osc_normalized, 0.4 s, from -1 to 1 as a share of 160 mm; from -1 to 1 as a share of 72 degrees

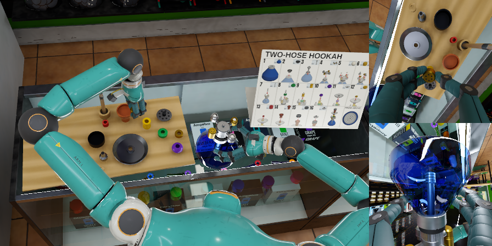R 407 32 87, 8 91 -42, -100 8 -2, 90, tips 0 -52 146, 12 62 148, -12 49 147. L 407 345 158, 0 1 -100, 69 72 1, 13, tips 0 15 144, 12 -15 146, -12 -15 146. Base. Camera -257 95 1190, 54 6 -84, 22 -97 7

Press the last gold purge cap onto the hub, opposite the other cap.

[0.000, 0.000, 0.000, 0.000, 0.000, 0.000, -0.20, 0.000, 0.000, 0.000, 0.000, 0.000, 0.000, 0.000, 0.000, 0.000, 0.068, -0.582, 0.140, 0.000, -0.005, -0.093, 1.00, 0.000, 0.000, 0.000, 0.000, 0.000, 0.000, 0.000, 0.000, 0.000, 0.000, 0.000, 0.000]
